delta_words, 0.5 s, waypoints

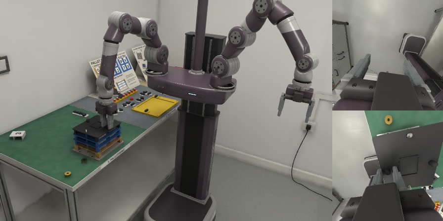R -263 669 1217, -1 100 1, -88 -2 48, 30. L 539 494 1032, 0 100 0, -88 0 48, 94. Base. Camera 817, 2 43 90, 100 -4 0

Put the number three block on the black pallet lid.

R up 35 tipaway 0 L right 0 B500500500
